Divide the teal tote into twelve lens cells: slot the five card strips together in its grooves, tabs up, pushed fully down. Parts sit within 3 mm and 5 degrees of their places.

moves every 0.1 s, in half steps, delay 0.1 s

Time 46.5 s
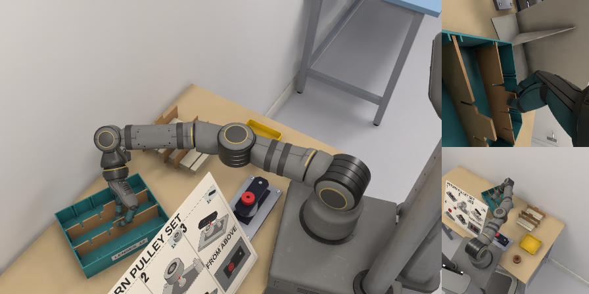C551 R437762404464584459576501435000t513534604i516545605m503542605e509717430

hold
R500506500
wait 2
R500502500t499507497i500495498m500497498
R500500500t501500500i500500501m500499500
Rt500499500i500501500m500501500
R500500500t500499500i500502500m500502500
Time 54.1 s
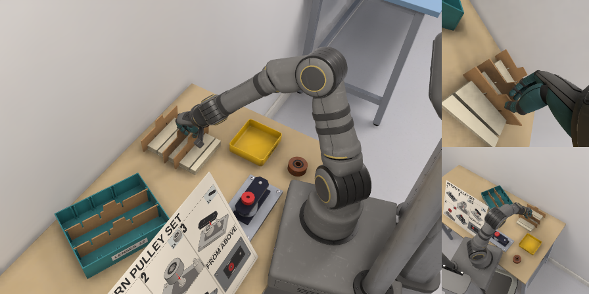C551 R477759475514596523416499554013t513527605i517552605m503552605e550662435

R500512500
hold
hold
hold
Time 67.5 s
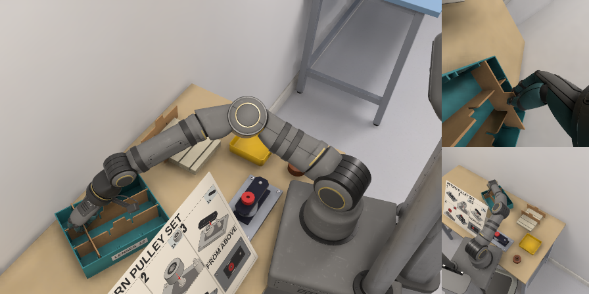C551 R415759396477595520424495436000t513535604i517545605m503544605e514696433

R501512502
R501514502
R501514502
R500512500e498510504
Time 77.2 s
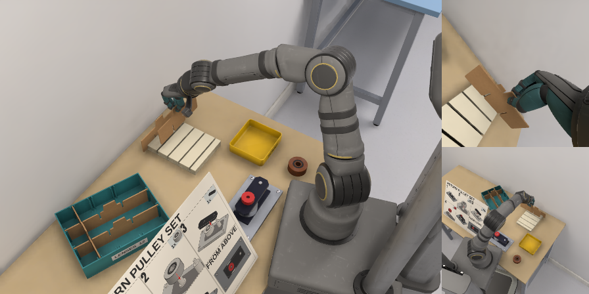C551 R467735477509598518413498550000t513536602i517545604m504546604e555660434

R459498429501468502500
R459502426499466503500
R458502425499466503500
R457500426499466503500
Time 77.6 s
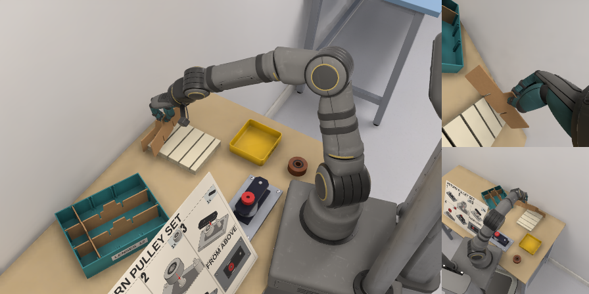C551 R459734464503598520404497529000t513536602i517545604m504546604e554660433

R458500427499466503500
R459502429501466502500e486516520
R458500427501466502500
R456500424501466502500
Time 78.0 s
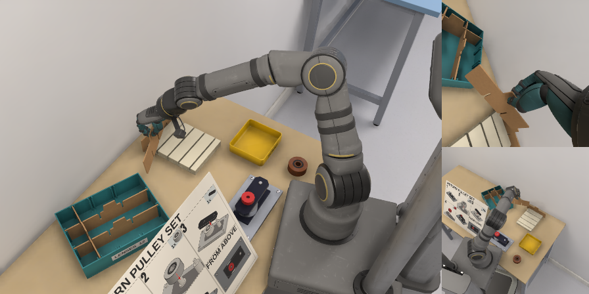C551 R451734450498598521400496509000t513536602i517545604m504546604e552662436

R456498424499466503500
R458500425499466503500m500491495
R459498429499466503500
R459498429499466503500
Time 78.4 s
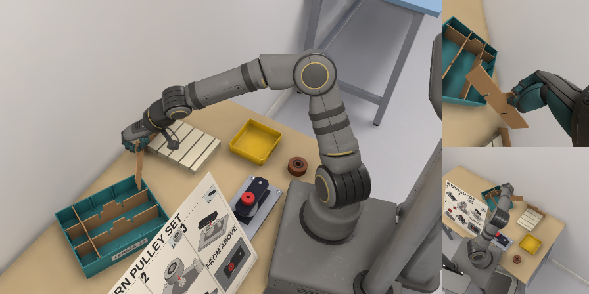C551 R445734439493598520401495491000t513536602i517545604m504546604e548665438

R458498427499466503500
R457498426499466503500
R457500426499466503500
R458500427499466503500e454542513
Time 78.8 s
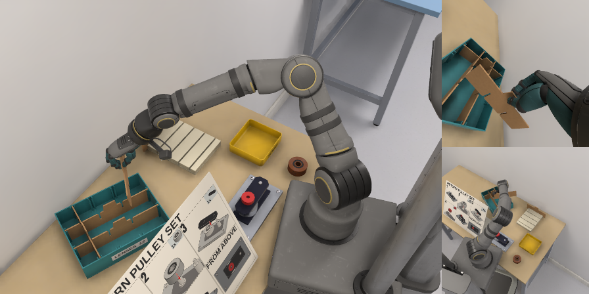C551 R436734424487598518406494467000t513536602i517545604m504546604e540671441

R459500426501466502500
R460500428501468502500
R462502427499468503500
R462506432499470503500
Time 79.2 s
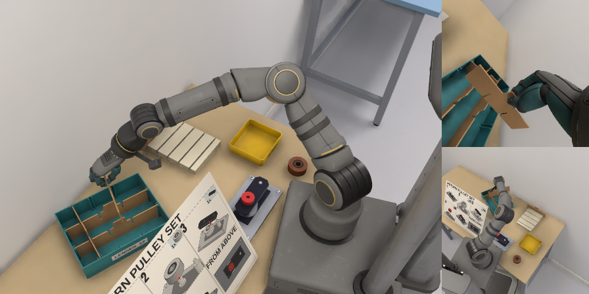C551 R429734411483597515414493449000t513536602i517545604m504546604e531679441

R471520447499476503500
R479532464501482502500
R490544483
R495544496
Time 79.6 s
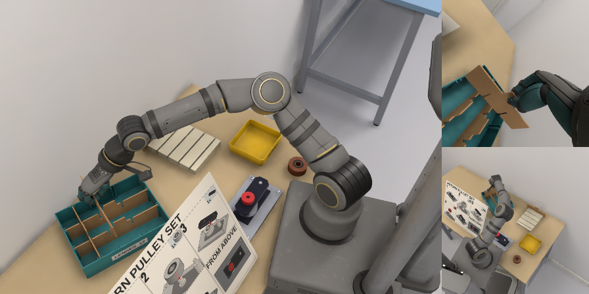C551 R424739403480597513421493439000t513536602i517545604m504546604e525685440

R498536501
R499526503498500501500
hold
R501506502
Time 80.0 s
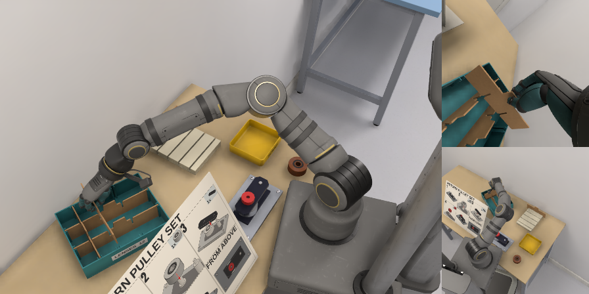C551 R424745403480597513422492438000t513536602i517545604m504546604e524687440

hold
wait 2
R501500502
R502502503498502501500
R504506502497502502500
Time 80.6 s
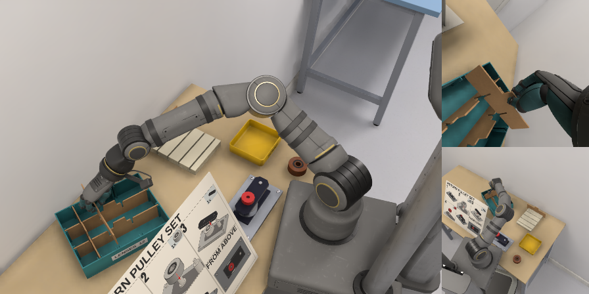C551 R424745403480597513422492438000t513536602i517545604m504546604e524687441

R505508501495504503500
R506510503493504504500e508506514
R505508504493504504500
R503508505
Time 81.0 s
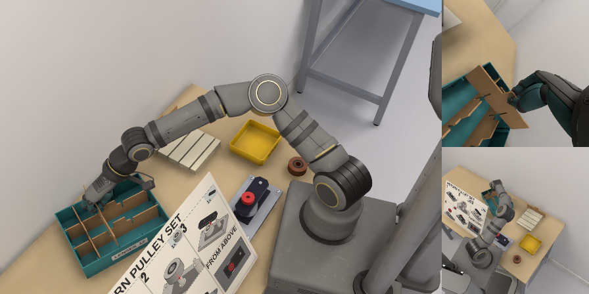C551 R425747403478597510420488441000t513536602i517545604m504546604e525687443

R502504503497502502500t503522488m500490494
hold
hold
R501500502
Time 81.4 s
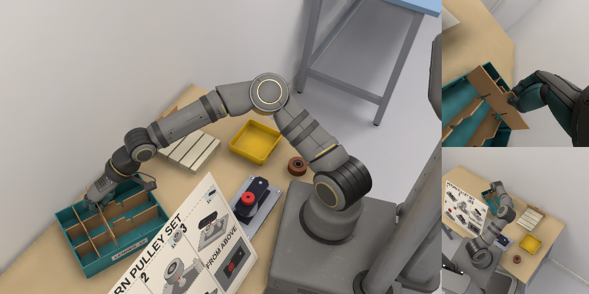C551 R425747404477597508420486442000t513536602i517545604m504545604e526687443

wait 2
R500498500498498501500
R500500500497496499500
R502502499496494498500
R502504499
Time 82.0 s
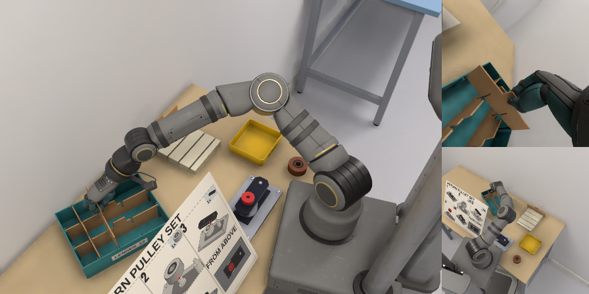C551 R425748404477597507421486441000t513536602i517545604m503545604e526689444

R502504499
R502506499
R503508501
R503510501
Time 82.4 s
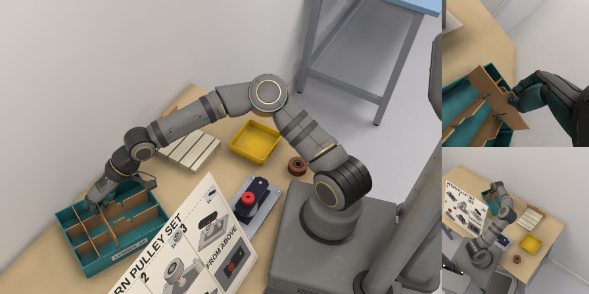C551 R426748403478597506421486440000t513536602i517545604m503545604e526690445

R500512500
R500512500
R498512501
R501512502
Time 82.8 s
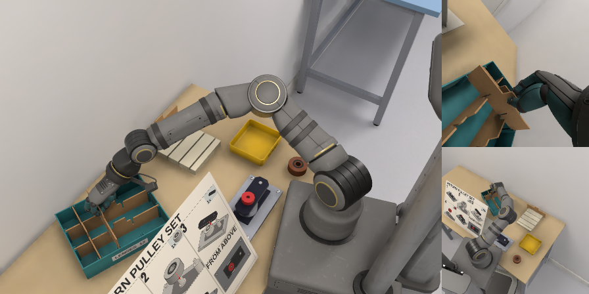C551 R426751403478597506421486440000t513536602i517545604m503545604e525690445

R501512502
R501512502
R500512500
R500514500
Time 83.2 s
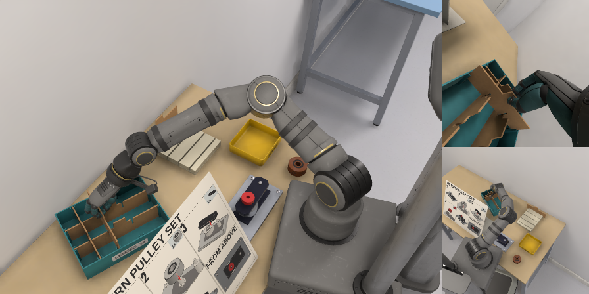C551 R426753403478597506421486440000t513536602i517545604m503545604e525691445

R500514500
R501514502
R500512500
R500514500
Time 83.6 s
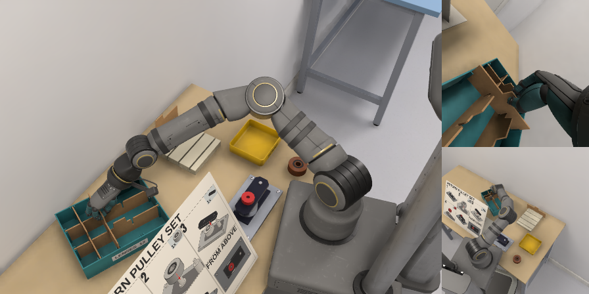C551 R426756403478597506421486440000t513536602i517545604m503545604e524692445

R500514500
R499514503
R501512502
R500512500
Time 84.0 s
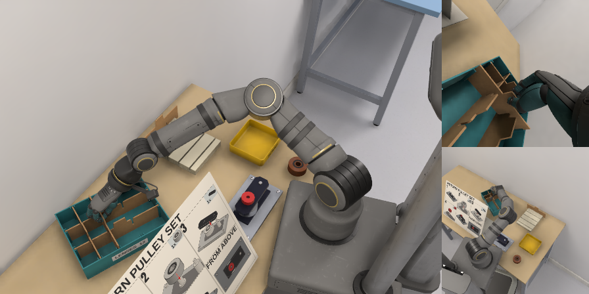C551 R426758403478597506421486440000t513536602i517545604m503545604e524693445

R500512500
R500514500
R501512502t502522489
R501512502
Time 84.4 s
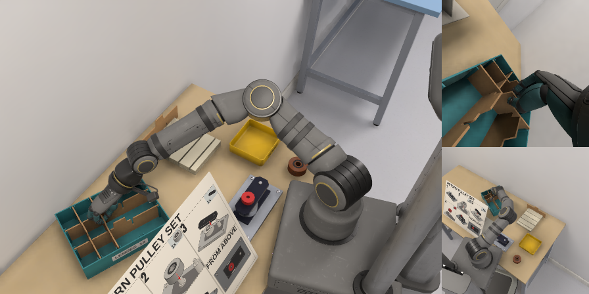C551 R425760403478597506421486440000t513536602i517545604m503545604e523694445

R501510502
R501508502
R501508502
hold
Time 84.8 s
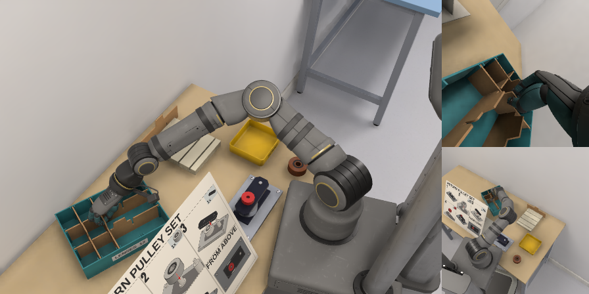C551 R426762403478597506421486440000t513535603i518545604m503545604e523694445

hold
R501504502t501512495i500491496m500495498
R501502502t501500500i500499500m500499500
Rt500499500i500501500m500501500
R501502502t500498500i499501500m500502500
Rt500498500i500502500m500502500
Rt500498500i500502500m500503500
Rt500498500i500503500
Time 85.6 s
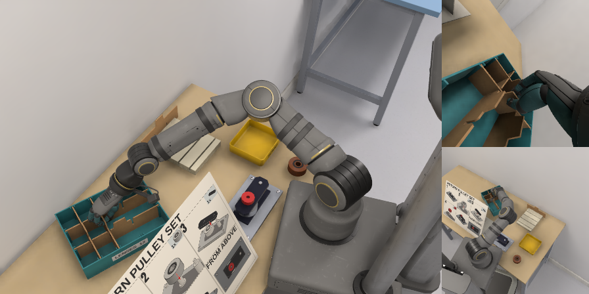C551 R426762403478597506421486440002t513533603i517548605m503548604e523694445

hold
Rt500497500m500502500
R500498500t500497501
R500492500t500497501m500501501
R501486502t500497501i501501500m500501501
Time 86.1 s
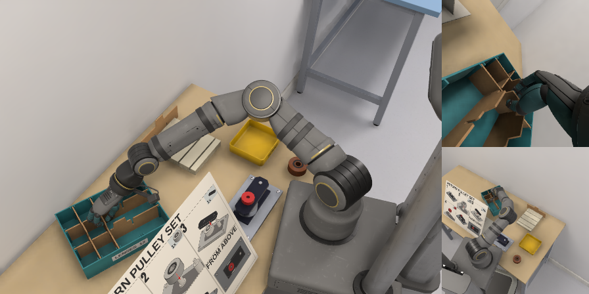C551 R426762403478597506421486440009t513529603i517551605m503551604e523694445

R499476503
R499466503
R498452501
R500444504500502500500
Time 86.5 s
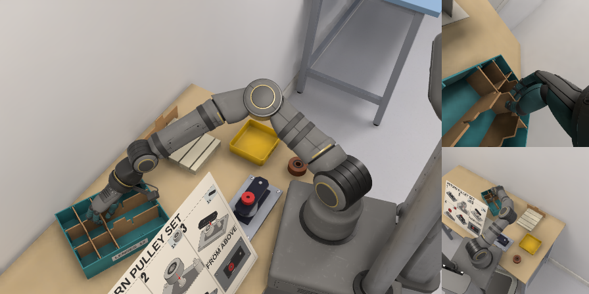C551 R426758404478597506421486440011t513527604i518551605m503551605e524692445

R505442516500506500500
R509450532499512498500e524474509
R516464551499520498500
R519480565498526497500
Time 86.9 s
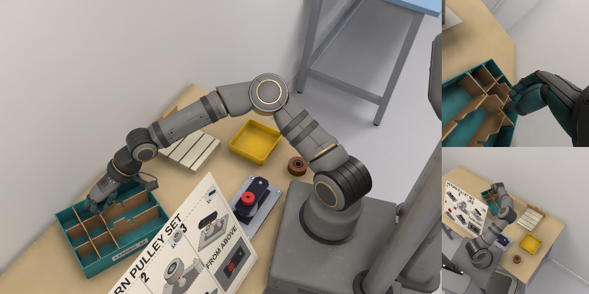C551 R427748407479597507419486443012t513527604i518551605m503551605e528687446

R523492575500530496500
R523496579500532496500
R525496583500534496500
R526498584498534497500
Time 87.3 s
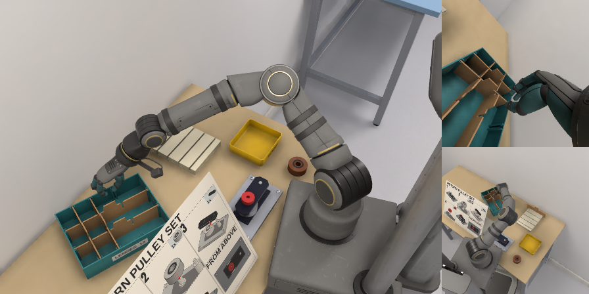C551 R430746420482598510409488459012t513527604i518551605m503551605e534680446

R526498584498534497500
R524498585500534496500
R525498583500534496500e523480496
R525498583500534496500
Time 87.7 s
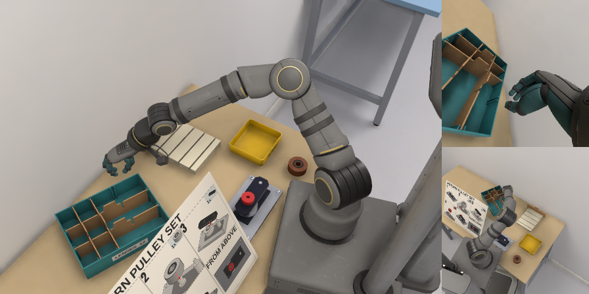C551 R435746435487598512403490480012t513527604i518551605m503551605e539675445

R528496583500532496500
R526492584500532496500
R527494586500534496500
R525496587500534496500
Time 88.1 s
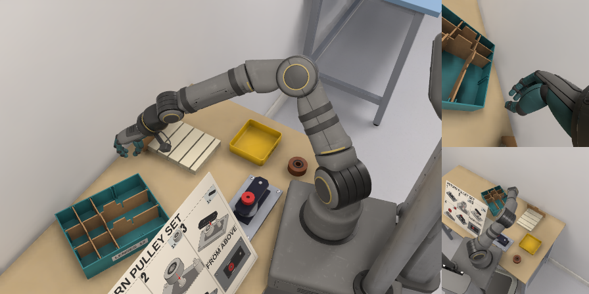C551 R440745450492599514400492500012t513527604i518551605m503551605e542673444

R523498586500534496500
R521498587500532496500
R521498587500534496500
R523498586500534496500
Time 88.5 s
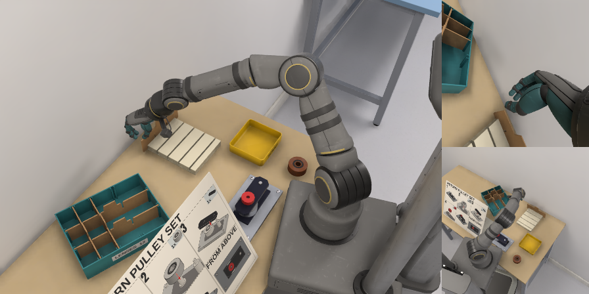C551 R444745465497599514402495520012t513527604i518551605m503551605e543672444

R523498584500534496500
R524498581498534497500
R524500581498532497500e497512511
R522504577501530497500
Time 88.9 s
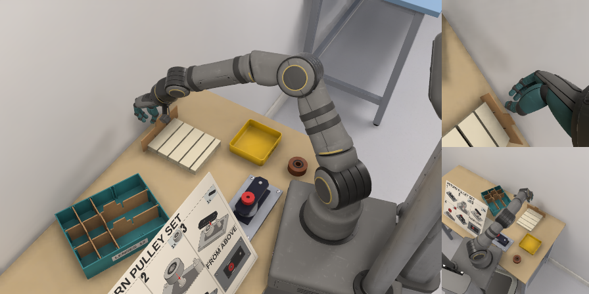C551 R448745480503599513409497540012t513527604i518551605m503551605e542673445

R518520563501524497500
R512538544501518497500
R506556522
R502562511
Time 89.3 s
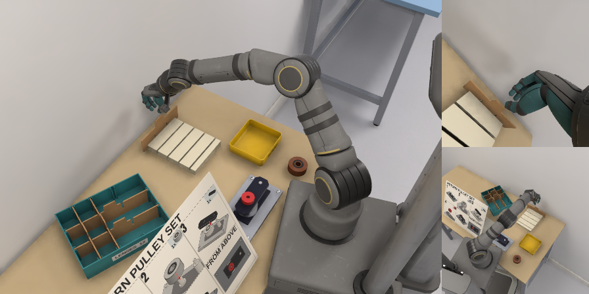C551 R451749491506599512415499553012t513527604i518551605m503551605e540677447

R501558502
R500546500
R499532498
R499522498
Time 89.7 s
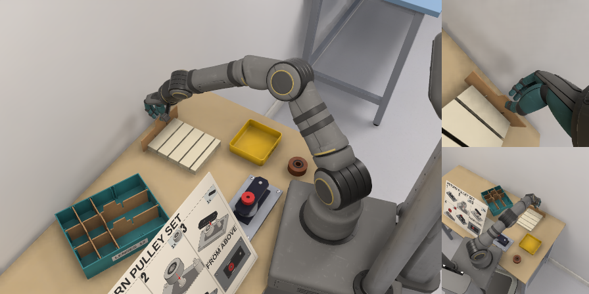C551 R452759491507599512416499554012t513527604i518551605m503551605e537679447

hold
hold
R500500500
hold
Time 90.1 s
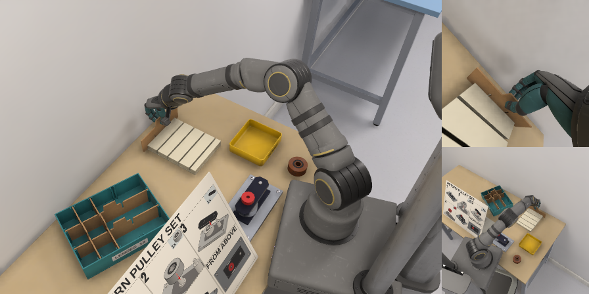C551 R452761491507599512416499554012t513527604i518551605m503551605e537680447

hold
Rt500503500i500497500m500497500
R500498500
Rt500500501i500500501m501500500
Rt501506498i499497499m500498499
Rt500501500i500499500m500499500
Rt500505499i500497499m500498500
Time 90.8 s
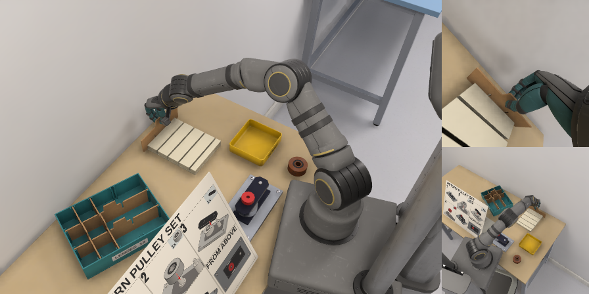C551 R452761491507599512416499554006t513531604i518549605m503549605e537680447

Rt501510497i500493498m500496499
Rt500502501i500497501m500496501
Rt500496501i500503501m500496500
Rt501507497i499496498m500498498
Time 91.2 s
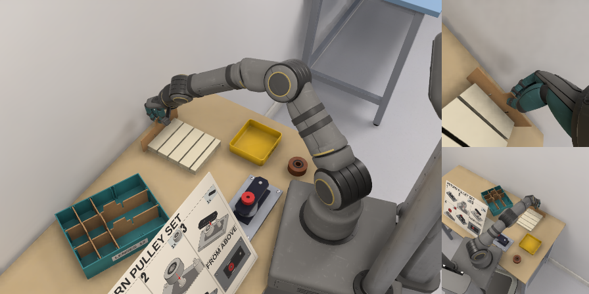C551 R451761491507599512416499553001t513533604i518546605m503546606e537680447

Rt502520490i499489494m501495496
Rt504530483i499483490m501493495
Rt503526486i499484492
Rm500492496
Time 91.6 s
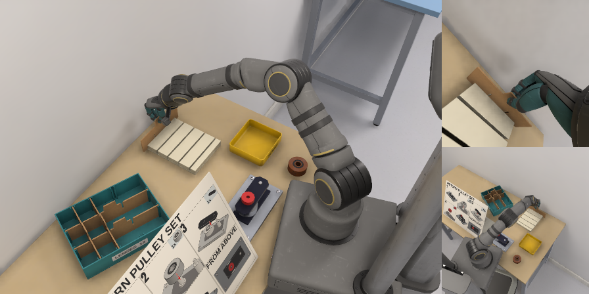C551 R452761491507599512416499554000t513536603i517545604m504546604e537680447

hold
Rm500491496
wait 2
R500496500
R500490500
R501486502
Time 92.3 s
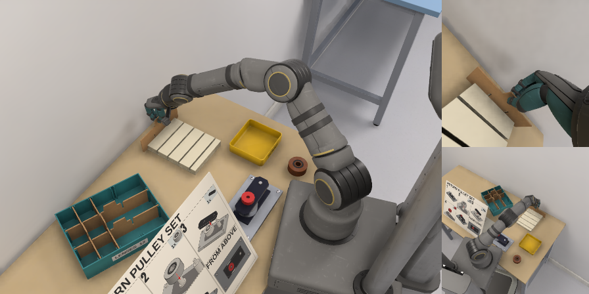C551 R451761491507599512416499554000t513536603i518545604m504546605e537680447

R501482502
R501482502
R500480500e509496504
R500470500
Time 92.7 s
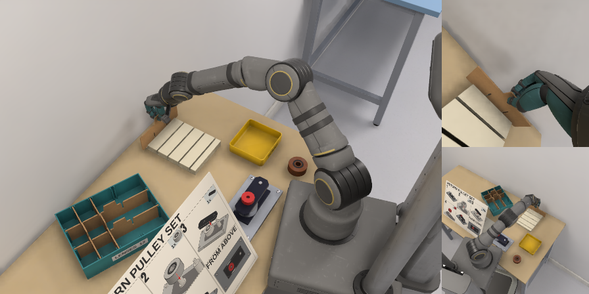C551 R452758491507599512416499554000t513536603i518545604m505546605e538679447

R501458497
R499442498
R499432498
R497422499
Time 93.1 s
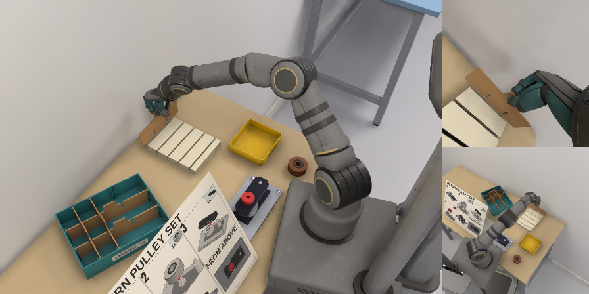C551 R452752491507599512416499554000t513536603i518545604m505546605e540677447

R499420498
R500430488500496500500
R497444471500490500500
R493466453498480501500
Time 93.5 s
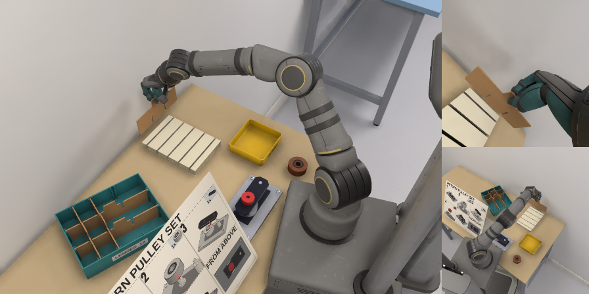C551 R451737490506599512415499552000t513536603i518545604m505546605e543672444

R490484439499472503500
R486496429499468503500e519490501
R486500425499466503500
R485498423499466503500t504524486m500490494
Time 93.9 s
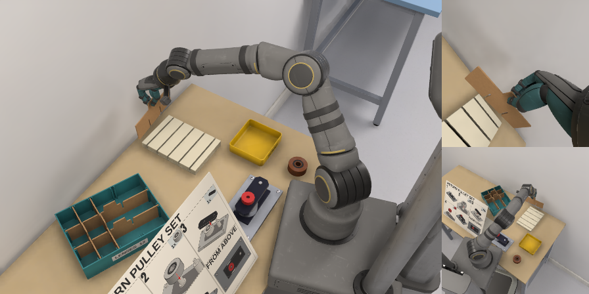C551 R450734481503599513408498540000t513536603i518545604m505546605e546670443

R488500424499466503500
R489498425499468503500
R490498427499468503500
R490500427499466503500
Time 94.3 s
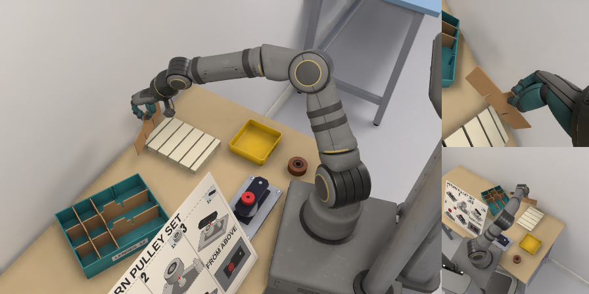C551 R447734465498599513402496518000t514536603i518546604m506546604e548669443

R489502425499466503500
R489502425499466503500
R489500425499468503500
R490500427499466503500e500516516
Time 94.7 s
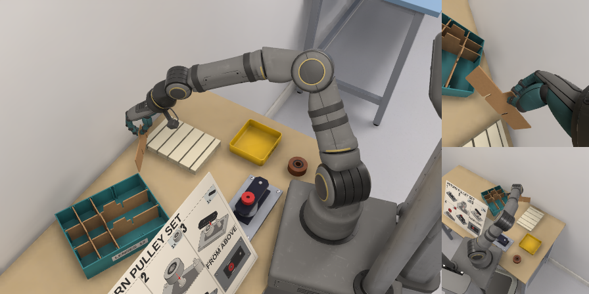C551 R446734454494599513400494500000t514536603i518546604m506546604e549669444

R489500425499466503500
R487500426499466503500
R489500425499466503500
R486500425498466504500
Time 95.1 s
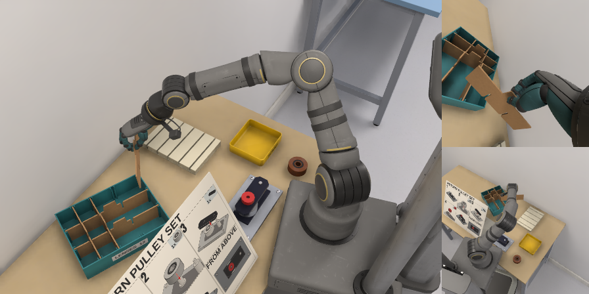C551 R443734439490599511403493477000t514536603i518546604m506546604e548672447

R486500425498468504500
R484500426499468503500
R486500425499468503500
R488502428499468503500
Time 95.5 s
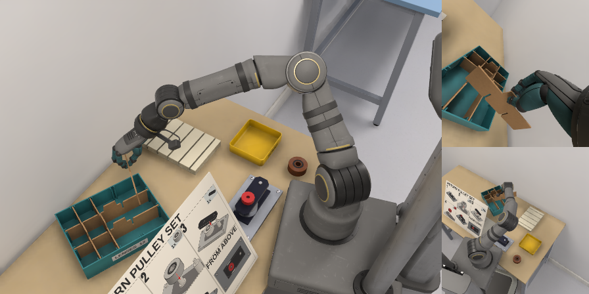C551 R441734425486599508410491458000t514536603i518546604m506546604e544676448

R490506432499470503500
R492520447500476500500e473530509
R494534462500482500500
R498544480
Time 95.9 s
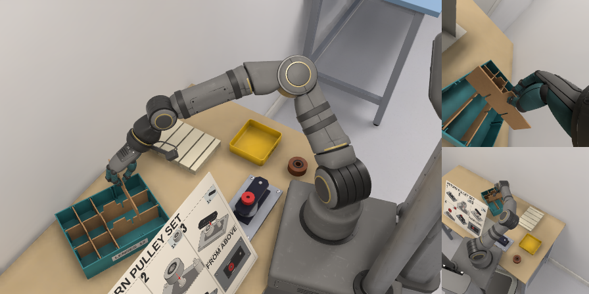C551 R439736414484599506419490443000t514536603i518546604m506546604e539681449

R499544491
R502536499
R501526502
hold
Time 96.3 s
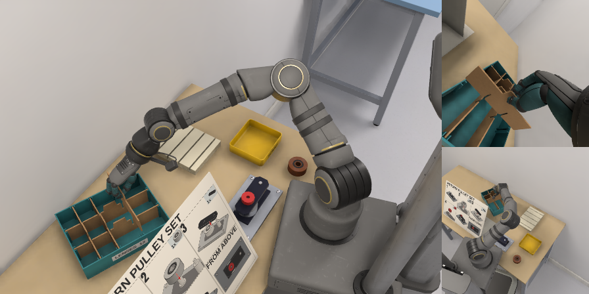C551 R439744412484599505420490441000t514536602i518546604m506546604e537683450

hold
R500500500
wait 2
R499500503498500501500t504523487m498489494
R499502503499500503500
